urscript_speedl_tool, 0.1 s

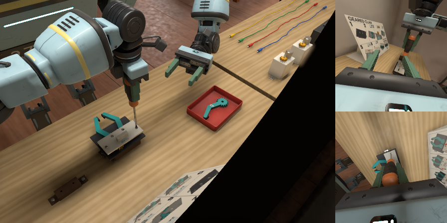R -87 486 514, 0 100 -1, 57 -1 -82, 29. L 45 488 587, -48 0 -88, -88 0 48, 66. Base. Camera 688, 1 74 68, 100 -2 0

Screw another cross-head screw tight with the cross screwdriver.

speedl(in_tool([0.000, 0.000, 0.000, 0.02, 0.01, 0.21]), a=5) # right
rq_move(255) # right
speedl(in_tool([0.000, 0.000, 0.000, 0.00, 0.00, 0.00]), a=5) # left
rq_move(102) # left
set_base([0.000, 0.000, 0.00])
